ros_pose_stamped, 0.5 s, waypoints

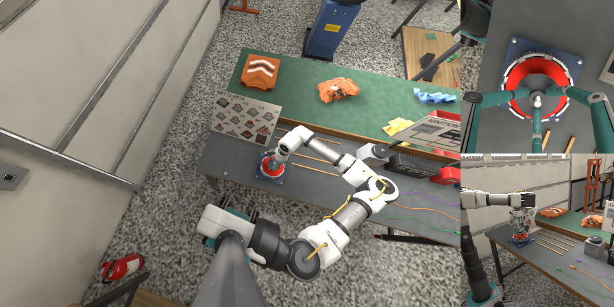R 447 -87 112, 0 0 -100, 100 -9 0, 31, tips 0 -22 199, 19 11 199, -19 11 199. Base. Camera 30 16 1119, 34 16 -93, 41 -91 0
pose: {position: {x: 0.4470, y: -0.0868, z: 0.1121}, orientation: {x: 0.737, y: 0.676, z: 0.002, w: 0.001}}
gripper: {position: 0.0308}
thumb: {thumb_x: 0.0000, thumb_y: -0.0215, thumb_z: 0.1993}
index: {index_x: 0.0191, index_y: 0.0106, index_z: 0.1994}
middle: {middle_x: -0.0192, middle_y: 0.0105, middle_z: 0.1990}
base: {forward: 0.0000, left: 0.0000, turn_left: 0.000}

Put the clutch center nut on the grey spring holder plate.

pose: {position: {x: 0.4453, y: -0.0833, z: 0.1291}, orientation: {x: 0.737, y: 0.676, z: 0.002, w: 0.001}}
gripper: {position: 0.0339}
thumb: {thumb_x: 0.0000, thumb_y: -0.0232, thumb_z: 0.1993}
index: {index_x: 0.0197, index_y: 0.0108, index_z: 0.1994}
middle: {middle_x: -0.0206, middle_y: 0.0120, middle_z: 0.1990}
base: {forward: 0.0000, left: -0.0001, turn_left: 0.000}
